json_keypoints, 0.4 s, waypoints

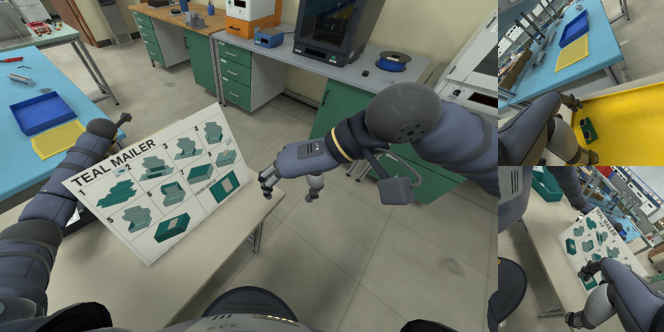R 331 -70 253, 0 0 -100, 14 99 -1, 66, tips 15 6 125, 23 87 125, 7 87 125, -10 40 66, -21 39 59. L 580 544 34, 0 0 -100, -27 -96 0, 81, tips 15 2 124, 23 -95 126, 7 -95 125, -10 -40 66, -22 -39 59. Base. Head 2 50. Camera 127 4 587, 64 3 -77, 4 -100 0
{"right": {"points": [331.4, -69.1, 373.0, 325.1, -112.2, 253.2, 336.8, -27.1, 252.8], "thumb": [15.1, 6.0, 124.6], "index": [23.5, 86.9, 125.3], "middle": [6.7, 87.1, 125.0], "ring": [-9.6, 39.9, 65.9], "little": [-21.0, 39.3, 59.4]}, "left": {"points": [579.9, 544.4, 153.8, 566.0, 495.1, 34.0, 593.8, 592.7, 33.6], "thumb": [14.6, 1.7, 124.2], "index": [23.4, -94.8, 125.6], "middle": [6.7, -94.8, 125.5], "ring": [-9.5, -40.2, 66.2], "little": [-21.5, -39.4, 59.2]}, "base": [0.0, 0.0, 0.000], "head": [0.043, 0.881]}

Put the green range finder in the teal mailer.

{"right": {"points": [331.3, -70.0, 373.2, 325.0, -113.0, 253.4, 336.5, -27.8, 253.0], "thumb": [15.1, 6.0, 124.2], "index": [23.8, 87.4, 125.6], "middle": [6.7, 87.2, 125.0], "ring": [-9.7, 40.0, 65.7], "little": [-21.6, 39.3, 59.6]}, "left": {"points": [579.0, 543.4, 139.6, 564.5, 494.5, 19.8, 593.7, 591.4, 19.5], "thumb": [14.6, 1.6, 124.2], "index": [23.4, -94.9, 125.6], "middle": [6.7, -94.9, 125.5], "ring": [-9.5, -40.2, 65.9], "little": [-21.4, -39.3, 58.9]}, "base": [0.0, 0.0, -0.001]}
